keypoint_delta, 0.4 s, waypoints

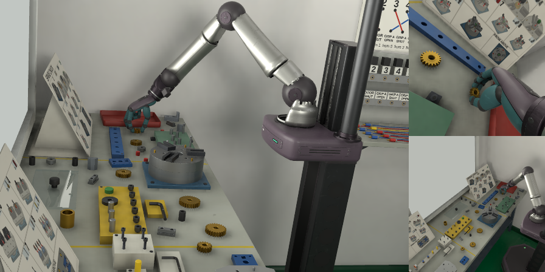R -189 615 1970, 0 100 0, -98 0 -21, 21, tips 16 29 124, 24 64 125, 6 66 125, -10 41 60, -21 40 54. Base. Camera 631, 3 30 95, 99 -11 0

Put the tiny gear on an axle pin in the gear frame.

R500486500486500498516499504t500508498i500498499m499494498r500501497l500501497
